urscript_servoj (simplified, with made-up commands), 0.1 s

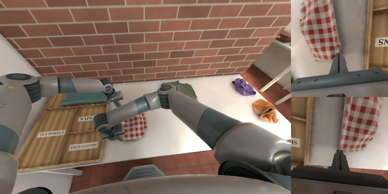R joints 63 -7 -104 96 65 -93 104, 372 125 864, 0 -17 -99, 6 -98 17, 3. L joints 80 29 -115 87 87 -52 -117, 622 141 862, 1 -16 -99, -6 98 -16, 3. Torso joints 855. Base. Head -7 51. Camera 133 -7 1575, 63 -7 -78, -11 -99 0
right: servoj([1.1026, -0.1188, -1.8146, 1.6839, 1.1316, -1.6245, 1.8222])
right: rq_move(250)
left: servoj([1.3969, 0.5102, -1.9994, 1.5183, 1.5107, -0.9071, -2.0461])
left: rq_move(250)
set_torso([0.855])
set_base([0.000, 0.000, 0.0000])
set_head([-0.1137, 0.8838])

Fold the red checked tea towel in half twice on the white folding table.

right: servoj([1.0645, -0.1878, -1.8442, 1.5597, 1.1102, -1.6105, 1.7898])
right: rq_move(255)
left: servoj([1.3455, 0.5538, -1.9881, 1.4858, 1.5193, -0.8520, -2.1295])
left: rq_move(251)
